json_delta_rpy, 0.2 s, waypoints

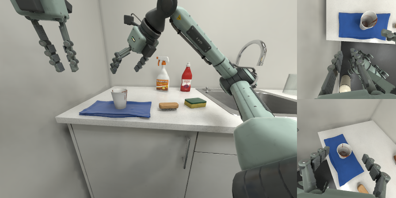R 528 -256 195, 73 13 -67, 18 -98 0, 105. L 542 -67 217, 21 -12 -97, -49 -87 0, 28. Camera 140 -59 221, 73 -60 -34, -63 -77 0

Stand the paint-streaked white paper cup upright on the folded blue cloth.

{"done": true}
